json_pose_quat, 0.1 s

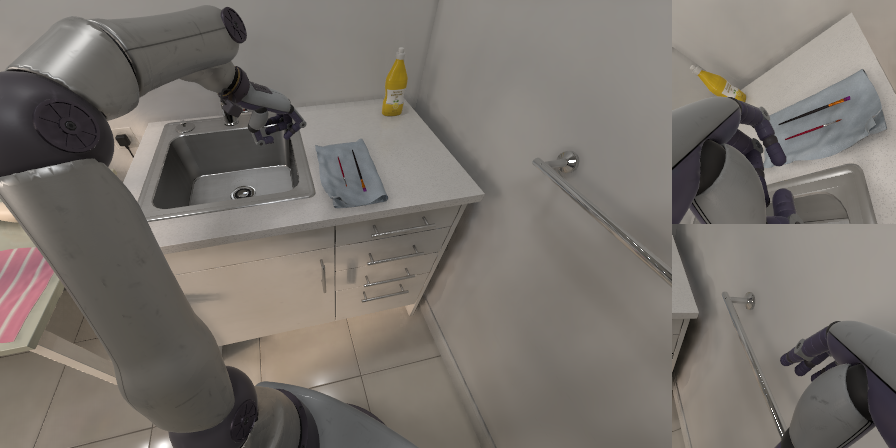R 395 -242 1225, 0 0 -100, 98 -20 0, 106, tips 16 -12 136, 28 115 137, 5 116 138, -18 116 134. L 495 417 1074, 8 9 -99, -88 48 -3, 5, tips 17 -32 113, 25 -70 114, 5 -37 99, -11 -30 88. Head 27 49. Camera 40 35 1442, 59 30 -75, 45 -89 0
{"right": {"position": [0.395, -0.242, 1.225], "rotation": [0.000, -0.775, -0.632, 0.000], "gripper": 0.106, "thumb": [0.016, -0.012, 0.136], "index": [0.028, 0.115, 0.137], "middle": [0.005, 0.116, 0.138], "ring": [-0.018, 0.116, 0.134]}, "left": {"position": [0.495, 0.417, 1.074], "rotation": [0.059, -0.510, 0.858, 0.017], "gripper": 0.005, "thumb": [0.017, -0.032, 0.113], "index": [0.025, -0.070, 0.114], "middle": [0.005, -0.037, 0.099], "ring": [-0.011, -0.030, 0.088]}, "head": [0.469, 0.848]}

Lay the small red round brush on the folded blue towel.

{"done": true}
